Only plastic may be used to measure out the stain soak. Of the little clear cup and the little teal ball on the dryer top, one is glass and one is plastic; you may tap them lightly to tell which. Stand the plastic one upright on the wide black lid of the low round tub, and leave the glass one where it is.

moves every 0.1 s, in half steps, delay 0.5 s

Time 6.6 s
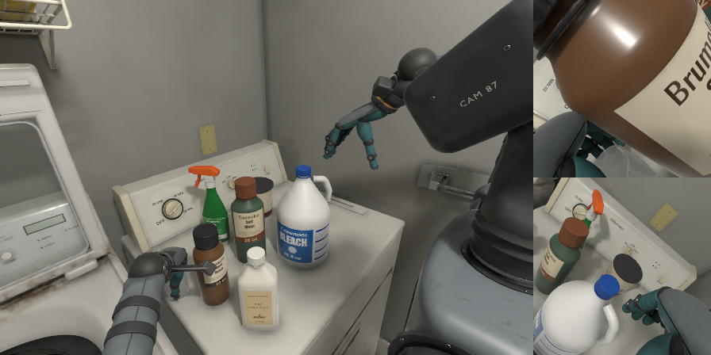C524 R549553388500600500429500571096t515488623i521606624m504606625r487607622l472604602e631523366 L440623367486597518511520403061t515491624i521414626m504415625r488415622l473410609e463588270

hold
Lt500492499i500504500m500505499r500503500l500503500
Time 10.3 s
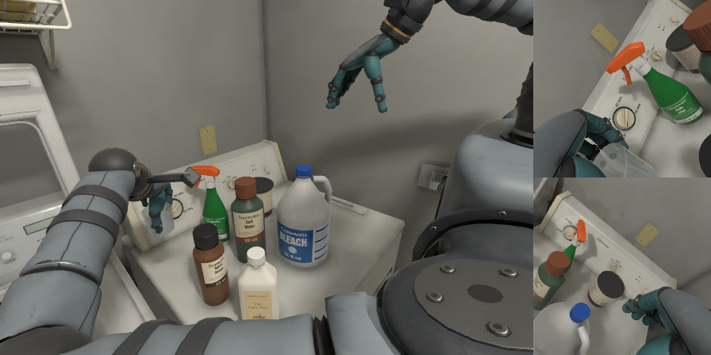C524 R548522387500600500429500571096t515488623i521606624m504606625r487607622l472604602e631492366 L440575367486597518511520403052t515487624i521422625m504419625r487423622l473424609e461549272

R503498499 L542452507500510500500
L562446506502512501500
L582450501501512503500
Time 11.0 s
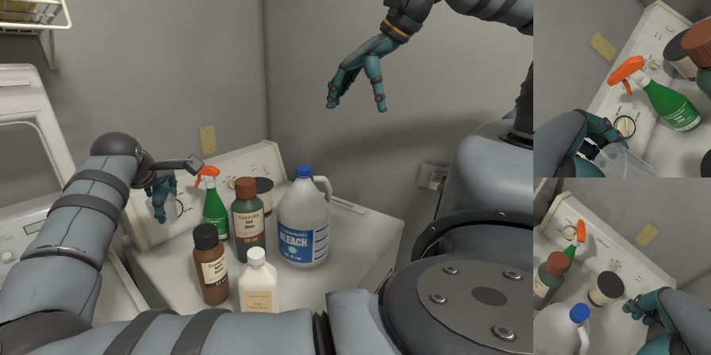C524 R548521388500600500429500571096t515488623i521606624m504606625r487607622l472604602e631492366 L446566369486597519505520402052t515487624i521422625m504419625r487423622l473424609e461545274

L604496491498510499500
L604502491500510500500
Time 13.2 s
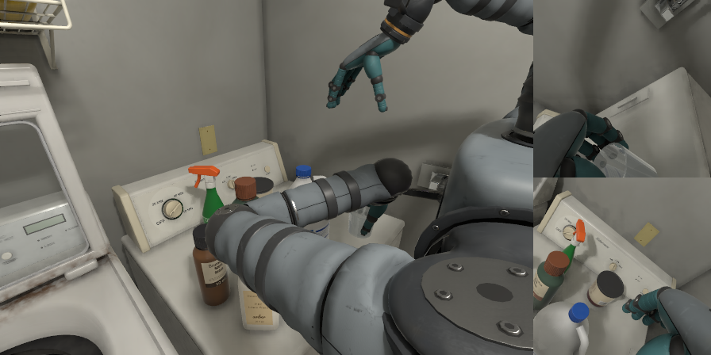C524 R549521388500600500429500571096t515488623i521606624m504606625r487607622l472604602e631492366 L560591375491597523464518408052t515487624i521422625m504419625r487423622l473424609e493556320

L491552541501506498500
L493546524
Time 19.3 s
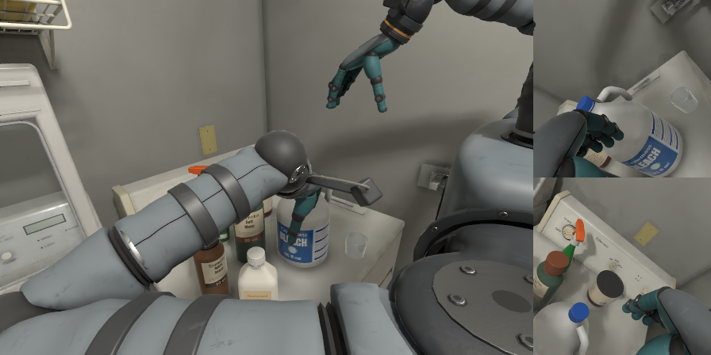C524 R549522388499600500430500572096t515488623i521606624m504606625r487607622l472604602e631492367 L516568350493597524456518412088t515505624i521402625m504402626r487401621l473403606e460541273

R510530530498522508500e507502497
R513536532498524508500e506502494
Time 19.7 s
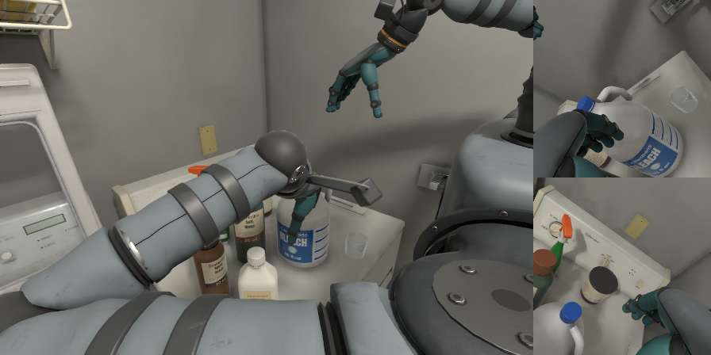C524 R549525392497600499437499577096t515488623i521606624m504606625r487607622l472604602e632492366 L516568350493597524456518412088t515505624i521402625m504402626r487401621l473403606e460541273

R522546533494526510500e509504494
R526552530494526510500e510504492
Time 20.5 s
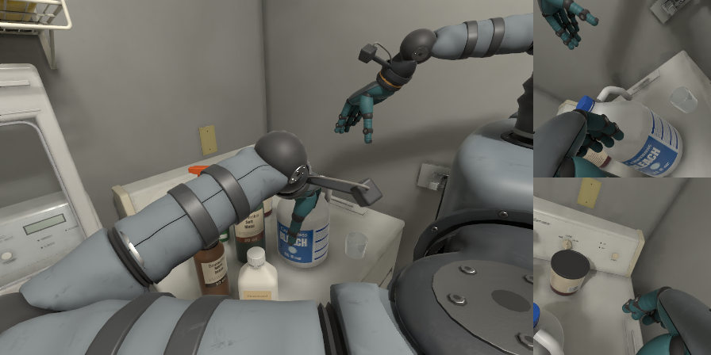C524 R556544408481598494469500595096t515488623i521606624m504606625r487607622l472604602e637494363 L516568350493597524456518412088t515505624i521402625m504402626r487401621l473403606e460542273

R537564501496514507500e518526502
R534566502500508504500e520536505
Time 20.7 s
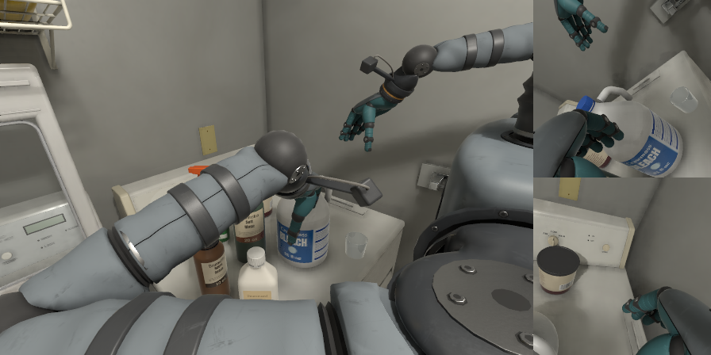C524 R560552411473596492481503598096t515488623i521606624m504606625r487607622l472604602e639496361 L516568350493597524456518412088t515505624i521402625m504402626r487401621l473403606e460541273

R531568500502502501500e517540510
R524566496507494497500e518542513
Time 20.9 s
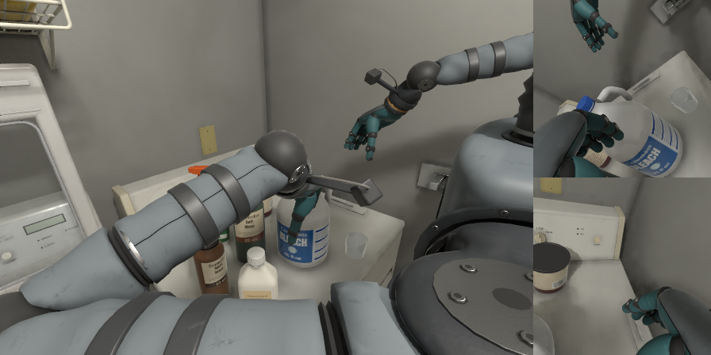C524 R564559412467594491490506599096t515488623i521606624m504606625r487607622l472604602e641497360 L516568350493597524456518412088t515505624i521402625m504402626r487401621l473403606e460541273

R516564493510488495500e516546517
R508562491510486495500e513546517
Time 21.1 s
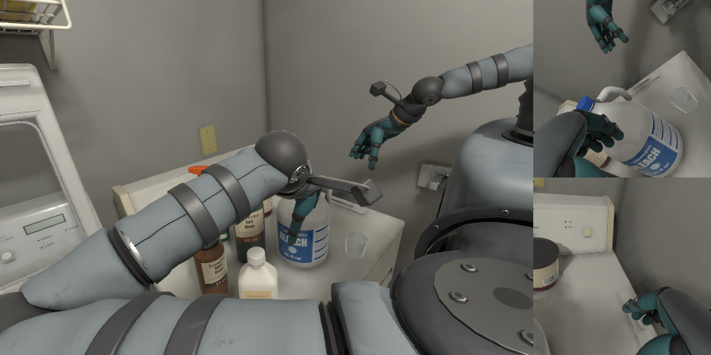C524 R568566412463593492495507600096t515488623i521606624m504606625r487607622l472604602e643500360 L516568350493597524455518412088t515505624i521402625m504402626r487401621l473403606e460541273

R499558486510484495500e507546519
R494554480510480495500e506542518
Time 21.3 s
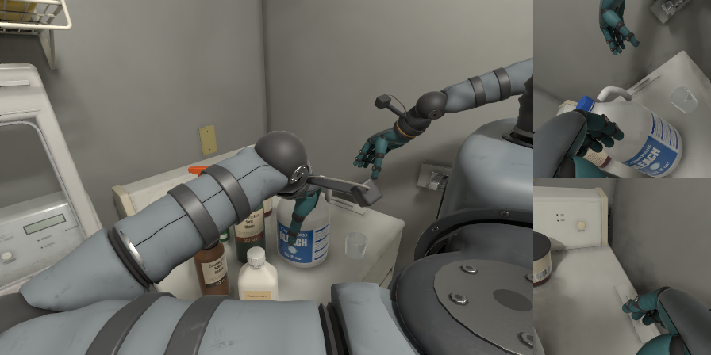C524 R571574413462592492496507600096t515488623i521606624m504606625r487607622l472604602e645504360 L516568350493597524456518412088t515505624i521402625m504402626r487401621l473403606e460542273

R489548477512478496500e500540519
R484544473511478497500e500536519
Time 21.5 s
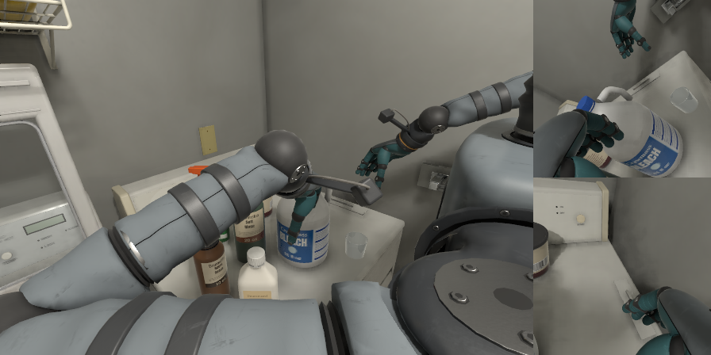C524 R573581413464593494492503600096t515488623i521606624m504606625r487607622l472604602e647509361 L516568350493597524456518412088t515505624i521402625m504402626r487401621l473403606e460541273

R481540470508478498500e498534518
R479534469508480498500e497530517
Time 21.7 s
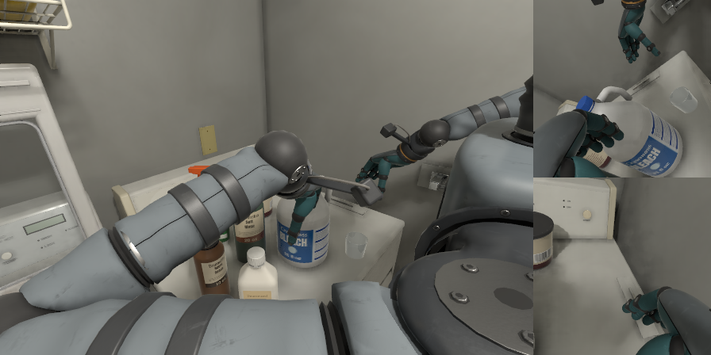C524 R573588412466594495486500599096t515488623i521606624m504606625r487607622l472604602e648514363 L516568350493597524455518412088t515505624i521402625m504402626r487401621l473403606e460542273

R479528469510480499500e495526516
R481524470507480500500e494524513
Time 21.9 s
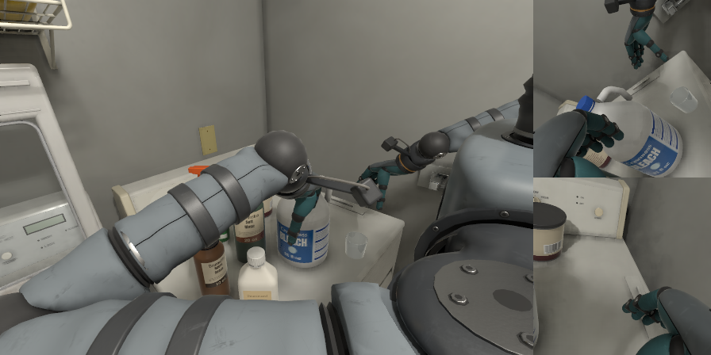C524 R572594409468595496477496597096t515488623i521606624m504606625r487607622l472604602e649518365 L516568350493597524456518412088t515505624i521402625m504402626r487401621l473403606e460541273

R483520471506482501500
R485518472506484501500
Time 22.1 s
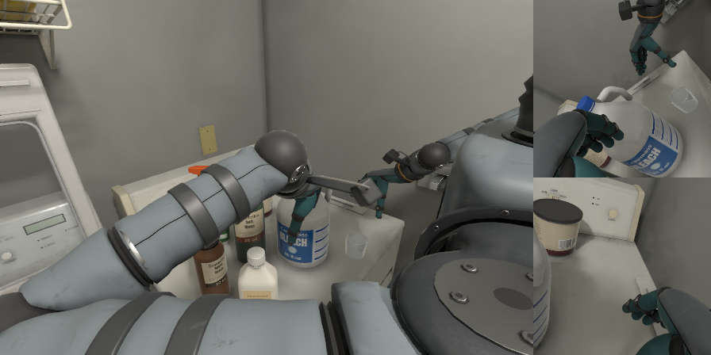C524 R570598406469595496469494595096t515488623i521606624m504606625r487607622l472604602e649522367 L516568350493597524456518412088t515505624i521402625m504402626r487401621l473403606e460541273

R487514475504486500500
R489510479503490499500
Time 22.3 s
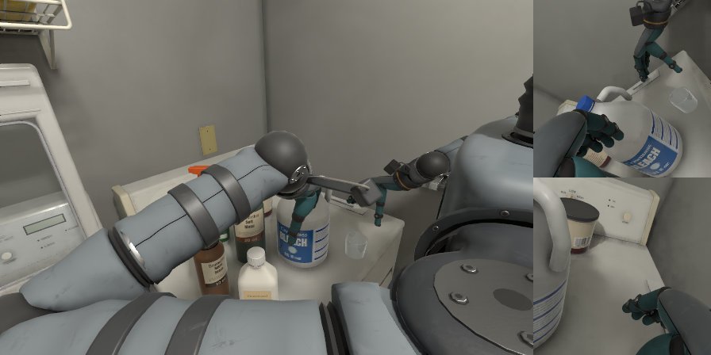C524 R568602403470595498462490592096t515488623i521606624m504606625r487607622l472604602e648524368 L516568350493597524456518412088t515505624i521402625m504402626r487401621l473403606e460542273

R492506486503494499500
R495502490502496501500
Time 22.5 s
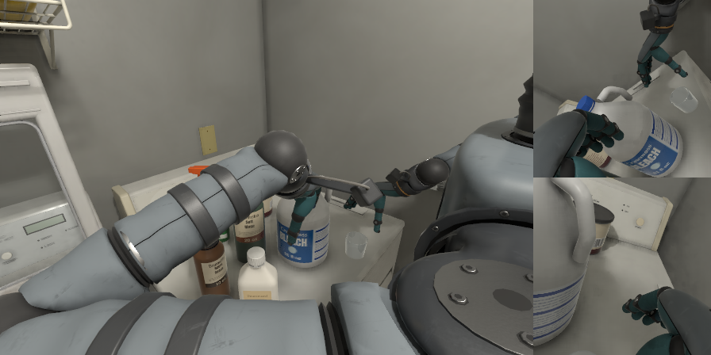C524 R566604401470595497457489590096t515488623i521606624m504606625r487607622l472604602e648526369 L516568350493597524456518412088t515505624i521402625m504402626r487401621l473403606e460541273

hold
R500500496
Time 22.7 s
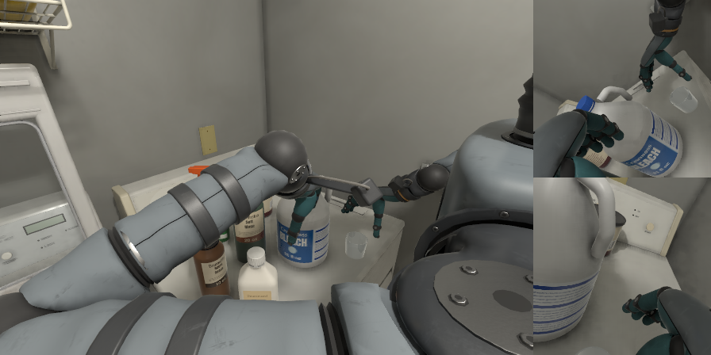C524 R564606398469595498451486586096t515488623i521606624m504606625r487607622l472604602e647528370 L516568350493597524456518412088t515505624i521402625m504402626r487401621l473403606e460542273

hold
hold
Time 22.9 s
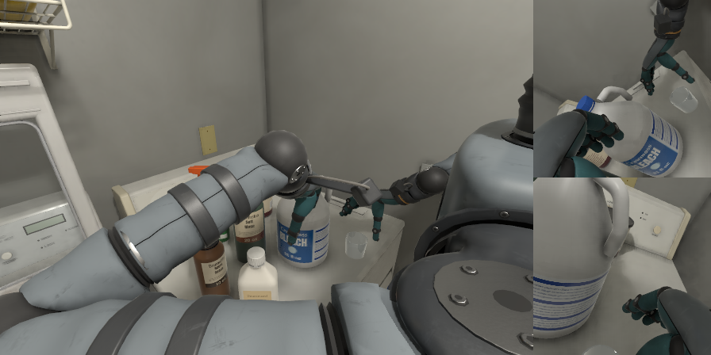C524 R563607397470595498449486585096t515488623i521606624m504606625r487607622l472604602e647529371 L516568350493597524456518412088t515505624i521402625m504402626r487401621l473403606e460542273

hold
hold
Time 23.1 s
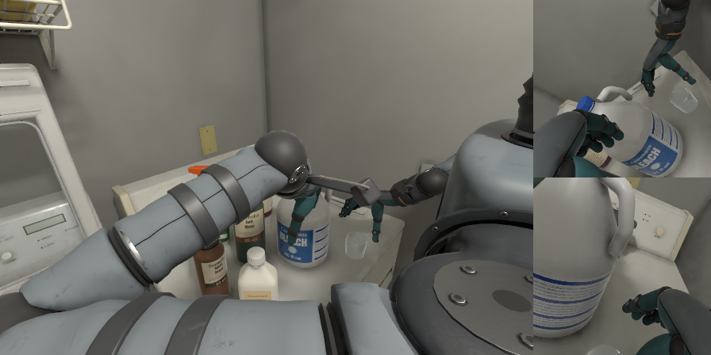C524 R563607396469595498448485584096t515488623i521606624m504606625r487607622l472604602e647529371 L516568350493597524456518412088t515505624i521402625m504402626r487401621l473403606e460542273

hold
R500498496
R501498494
hold
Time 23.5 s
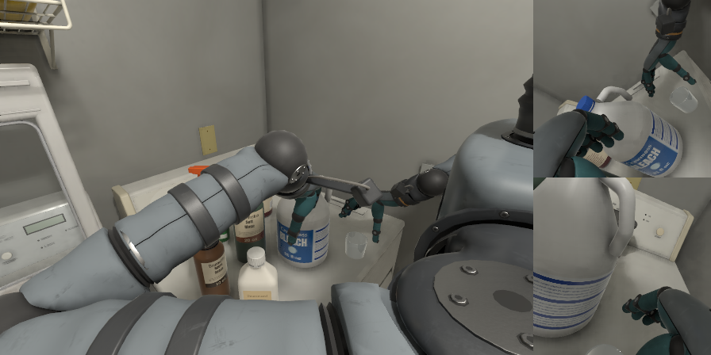C524 R563607396469595498448485584096t515488623i521606624m504606625r487607622l472604602e647529371 L516568350493597524456518412088t515505624i521402625m504402626r487401621l473403606e460542273

hold
R499502497m500499500
R498518499t500504501i500495501m500495500r500495500l500497502
R498536499500498500500
R498550499t500504501i500495501m500495500r500495500l500497502
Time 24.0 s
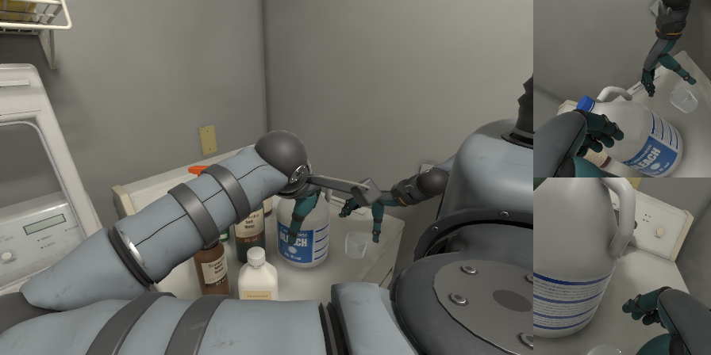C524 R563607396469595498448485584096t515488623i521606624m504606625r487607622l472604602e647529371 L516568350493597524456518412088t515505624i521402625m504402626r487401621l473403606e460542273

R498556499t500503501i500499500m500499500r500496500l500496502
R498550499t500511502i500495501m500498500
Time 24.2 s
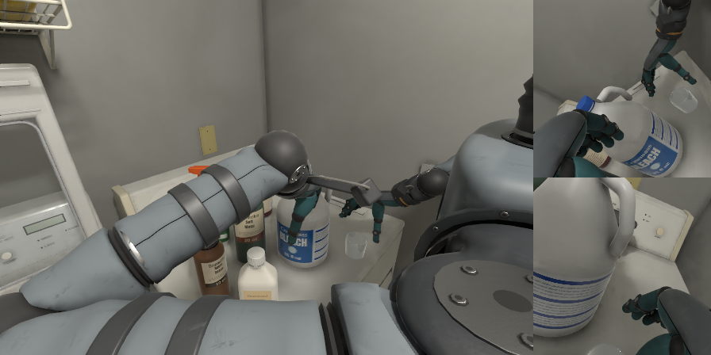C524 R563607396469595498448485584096t515488623i521606624m504606625r487607622l472604602e647529371 L516568350493597524456518412088t515505624i521402625m504402626r487401621l473403606e460542273

R499538497501500498500t500502500i500498500m500498500l500499500
R500526496t500506501i500497501m500497500l501500500
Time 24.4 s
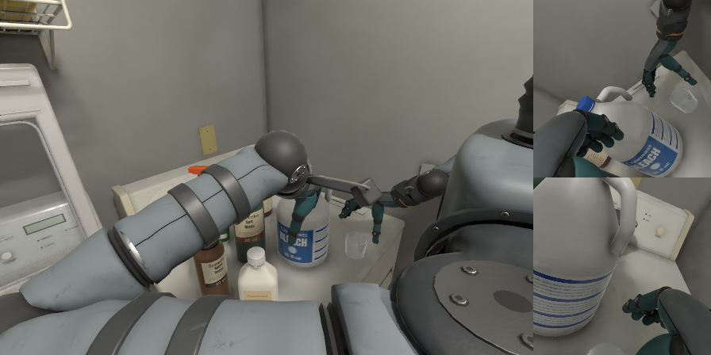C524 R563610396469595497448485584096t515490624i521602625m504603625r488604622l472603603e645531373 L516568349493597524456518412088t515505624i521402625m504402626r487401621l473403606e460542273

R502518497t500516501i500491501m500494500
Rt500501500i500499500m500499500
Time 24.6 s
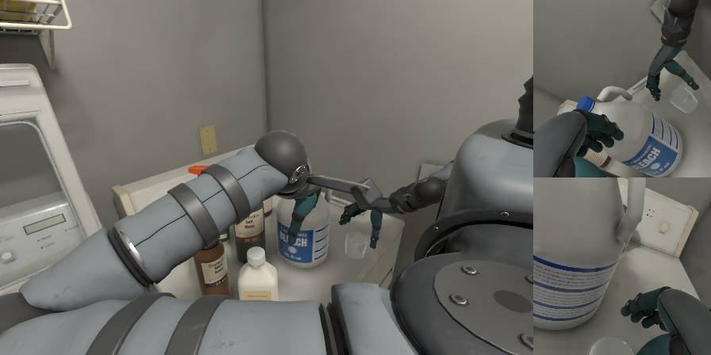C524 R562616396469595497447486584093t515492624i521600625m504601625r488601622l472601604e643534376 L516568350493597524456518412088t515505624i521402625m504402626r487401621l473403606e460542273

Rt500505500i500497500m500498500l500499500
Rt500488498i500506499m500502500
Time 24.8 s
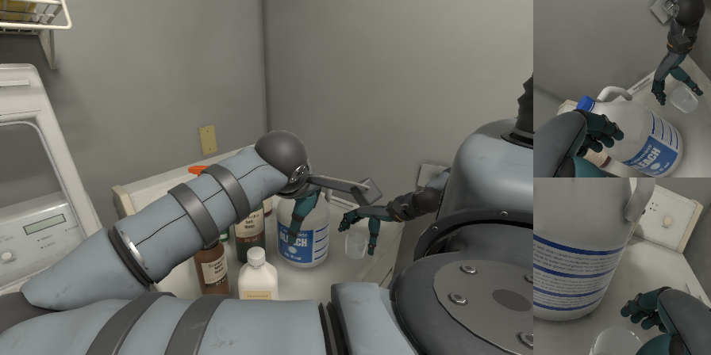C524 R562621396469595497447486584086t515498626i521598626m504600625r488599622l472598605e641536379 L516568350493597524456518412088t515505624i521402625m504402626r487401621l473403606e460542273

hold
R499500497t500495499i500501499m500497500r500497500l500488504
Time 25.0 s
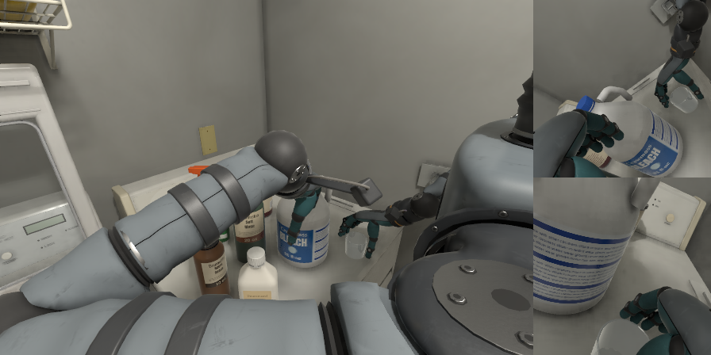C524 R562623396470595497447486584083t515499626i521597626m504598625r488599622l472599605e640538380 L516568350493597524456518412088t515505624i521402625m504402626r487401621l473403606e460542273

Rt500506499i500493499m500491500r500492500l500484504
Rt500510500i500490500m500488500r500488500
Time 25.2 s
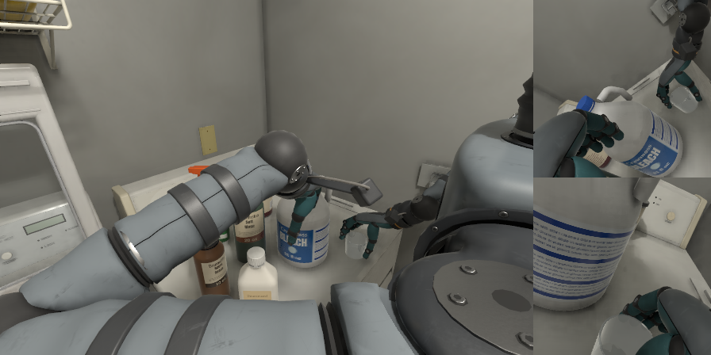C524 R562624396470595497447486584074t515505626i521593626m504596625r488599622l473599605e640538380 L516568350493597524456518412088t515505624i521402625m504402626r487401621l473403606e460542273

Rt500510500i500489500m500488500r500488500
Rt500511500i500489500m500494500r500488500l500498500
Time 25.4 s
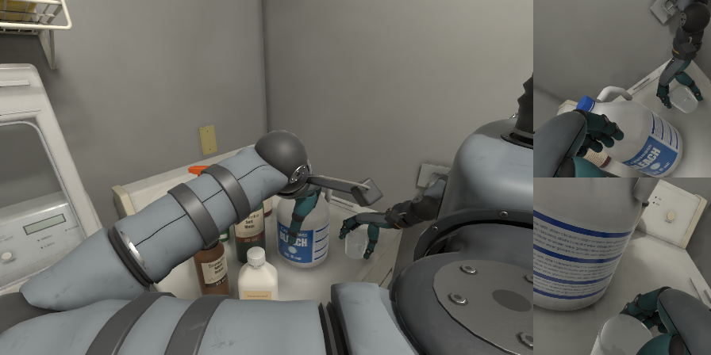C524 R562624396470595497447486584080t515501625i521595626m504597625r488599622l473598605e640538380 L516568350493597524456518412088t515505624i521402625m504402626r487401621l473403606e460542273

Ri500496500m500495500r500495500
Rt500502500i500496500m500496500r500496500
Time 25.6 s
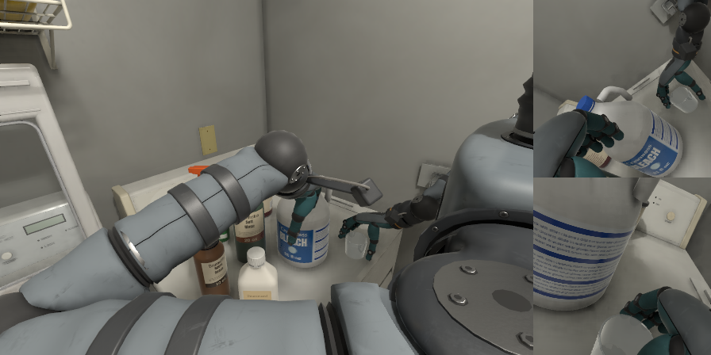C524 R562624396470595497447486584082t515498625i521595626m504595625r488597622l472591608e640538380 L516568350493597524456518412088t515505624i521402625m504402626r487401621l473403606e460542273

Ri500498500m500499500r500496500l500497500
Rt500503500i500495500r500495500
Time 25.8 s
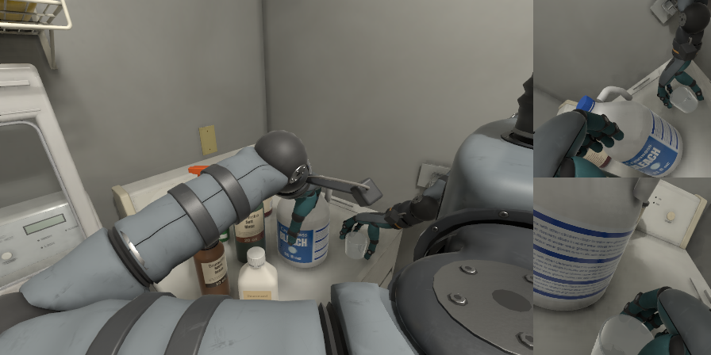C524 R562624396470595497447486584067t515505625i521588625m504587625r488589622l473583609e640538380 L516568350493597524456518412088t515505624i521402625m504402626r487401621l473403606e460542273

Rt500508499m500500499
hold
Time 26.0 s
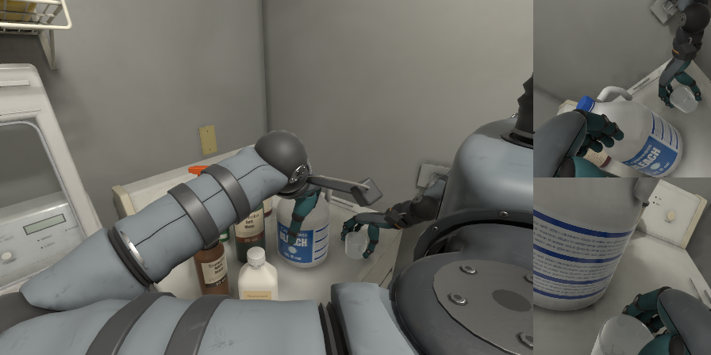C524 R562624396470595497447486584056t515511625i521581625m504583625r488582622l472582609e640538380 L516568350493597524456518412088t515505624i521402625m504402626r487401621l473403606e460542273

R501498498t501509499i500494499m500497500r500497500l500497500
R501494498i500493499m500496500
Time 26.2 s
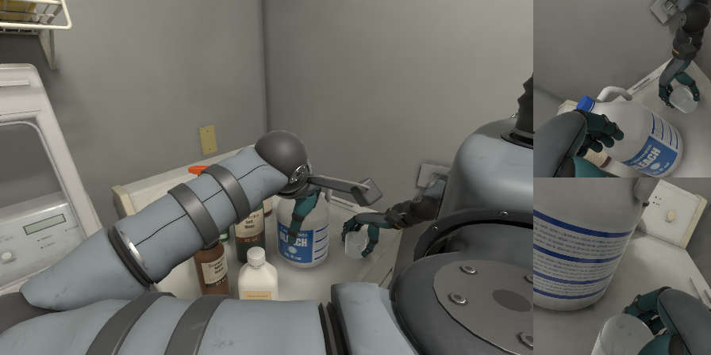C524 R562624396470595497447486584054t515512625i521581626m504580625r488580622l472581609e640538380 L516568350493597524456518412088t515505624i521402625m504402626r487401621l473403606e460542273

R499480497
R499466497
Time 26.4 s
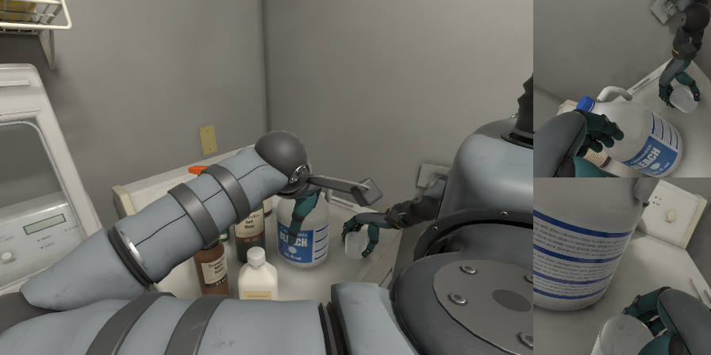C524 R562624396470595497447486584054t515512625i521580626m504581625r488577622l472579609e640538380 L516568350493597524456518412088t515505624i521402625m504402626r487401621l473403606e460542273

R500448496m500498500
R500436496
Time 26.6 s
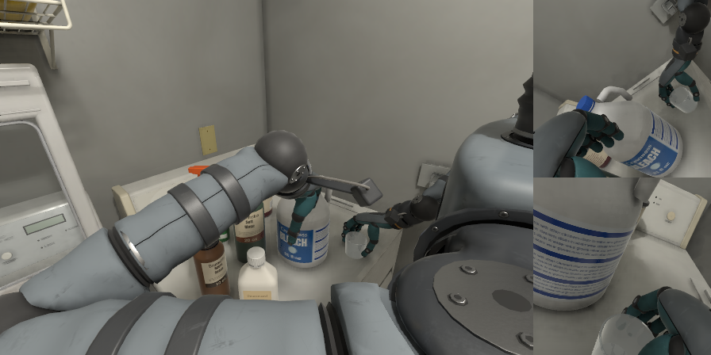C524 R562624396470595497447486584052t515513624i521580626m504581625r488576622l472579609e640538380 L516568350493597524456518412088t515505624i521402625m504402626r487401621l473403606e460542273

R499438497
R499450497
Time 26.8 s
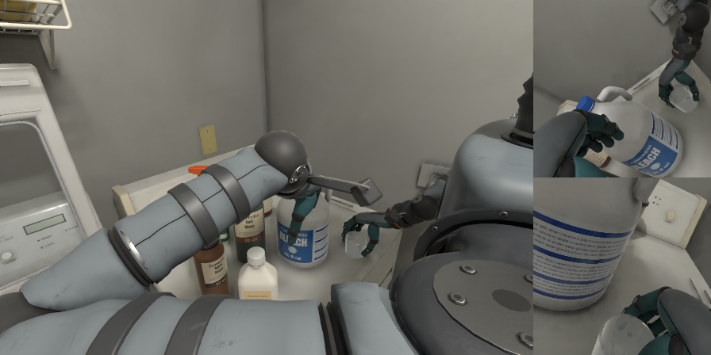C524 R562623396470595497447486584052t515513624i521579625m504580625r488574622l472576609e640537379 L516568350493597524456518412088t515505624i521402625m504402626r487401621l473403606e460542273

R499472497e511494486
hold
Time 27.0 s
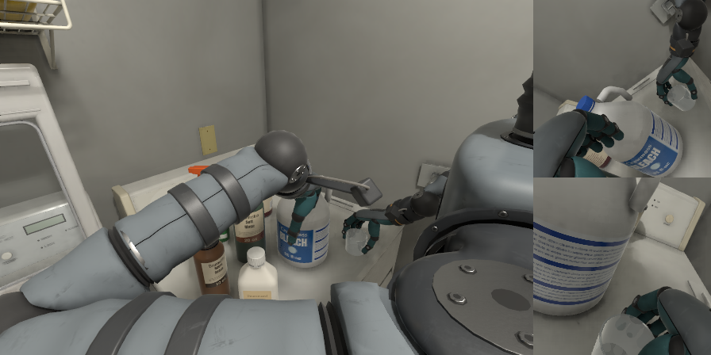C524 R562619396470595497447486584051t515513624i521579625m504579625r488574622l472576609e643534377 L516568350493597524456518412088t515505624i521402625m504402626r487401621l473403606e460542273

R501498498
R502500497
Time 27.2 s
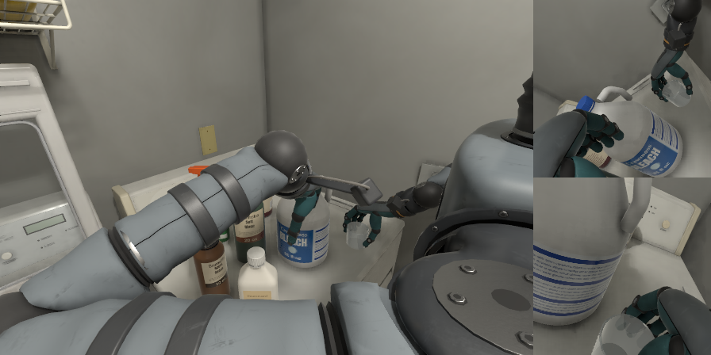C524 R562612396470595497447486584052t515513624i521579625m504580625r488574622l472576609e645531373 L516568350493597524455518412088t515505624i521402625m504402626r487401621l473403606e460542273

R503500499t500508500i499495500
R505496515
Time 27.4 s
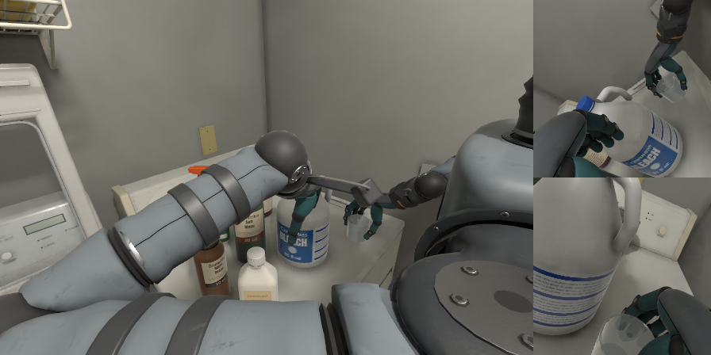C524 R562607396470595497447486584052t515513624i521579625m504580625r488574622l472576609e647530371 L516568349493597524456518412088t515505624i521402625m504402626r487401621l473403606e460541273

R507492537
R507486558500502500500t500507499
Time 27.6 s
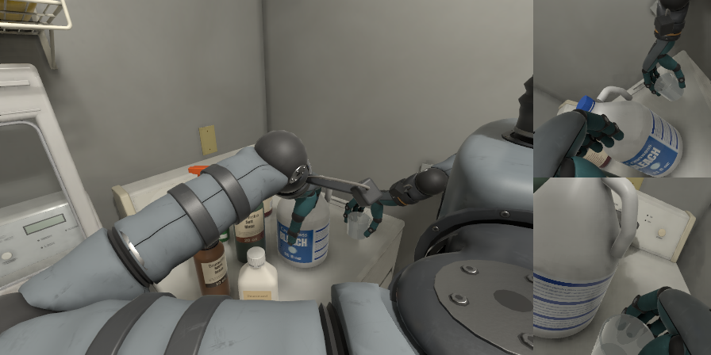C524 R562607396470595497447486584052t515513624i521579625m504580625r488574622l472576609e647530371 L516568350493597524456518412088t515505624i521402625m504402626r487401621l473403606e460541273

R503482575500504500500
R492478585t501506499i500496499
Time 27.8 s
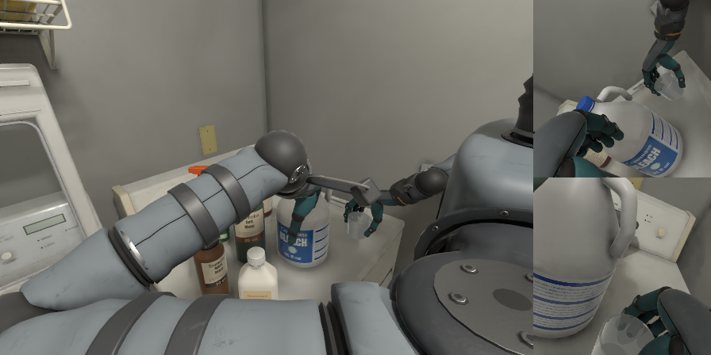C524 R562607396470595497447486584052t515513624i521579625m504580625r488574622l472576609e647530371 L516568350493597524456518412088t515505624i521402625m504402626r487401621l473403606e460541273

R480474589502502501500
R467470588502504501500m500499500
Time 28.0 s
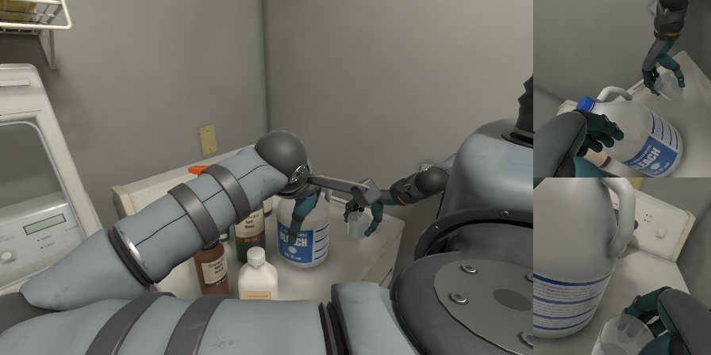C524 R563606399470595497447486584052t515513625i521579626m504579625r488574622l472576609e647529371 L516568350493597524455518412088t515505624i521402625m504402626r487401621l473403606e460541273

R458468584t500508500i500495500m500498500
R448468576501504498500t500509500
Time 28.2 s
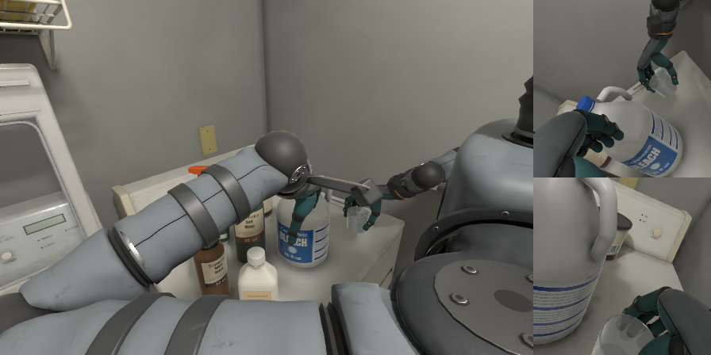C524 R564605406470595497448486584052t515513625i521579626m504579625r488574622l472576609e646528372 L516568350493597524456518412088t515505624i521402625m504402626r487401621l473403606e460541273

R438470570i500494500r500499500l500499500
R430470565502504501500m500497499
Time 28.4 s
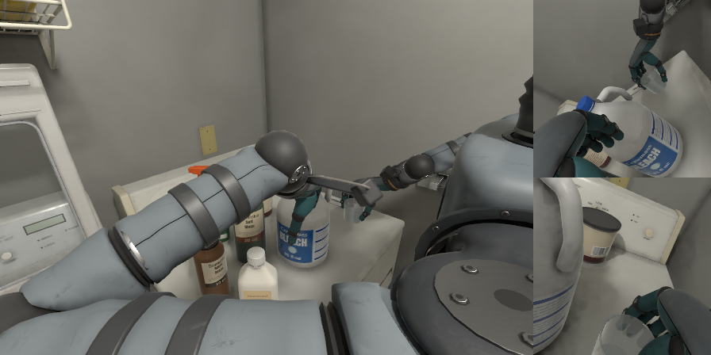C524 R563602417470595498449486585052t515512624i521579625m504579625r488574622l472576609e644529375 L516568350492597524456518412088t515505624i521402625m504402626r487401621l473403606e460541273

R427470558502504501500t500507499
R421472552t500506499i500495499e415536542
